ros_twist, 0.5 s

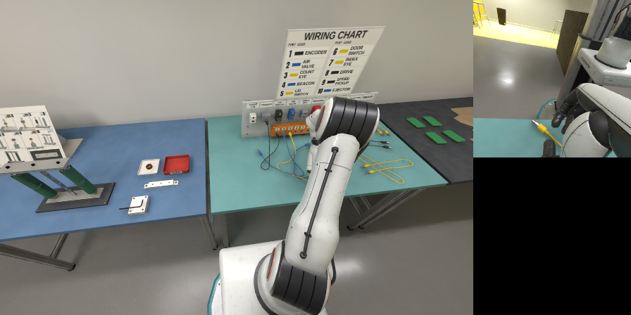R 420 -348 896, -13 -34 -93, -92 39 -1, 12, tips 25 43 155, 25 91 157, 9 62 105, -14 57 93, -30 56 84. Base. Head -8 49. Camera 20 145 1594, 65 -9 -75, -14 -99 0

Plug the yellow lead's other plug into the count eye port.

twist: {linear: {x: -0.017, y: -0.004, z: -0.004}, angular: {x: 0.00, y: 0.02, z: -0.13}}
gripper: {position: 0.013}
thumb: {thumb_x: 0.000, thumb_y: 0.000, thumb_z: 0.000}
index: {index_x: 0.000, index_y: 0.000, index_z: 0.000}
middle: {middle_x: 0.000, middle_y: 0.000, middle_z: 0.000}
ring: {ring_x: 0.000, ring_y: 0.000, ring_z: 0.000}
little: {little_x: 0.000, little_y: 0.000, little_z: 0.000}
cmd_vel: {linear: {x: 0.000, y: 0.000}, angular: {z: 0.000}}
head: {pan: 0.00, tilt: 0.00}
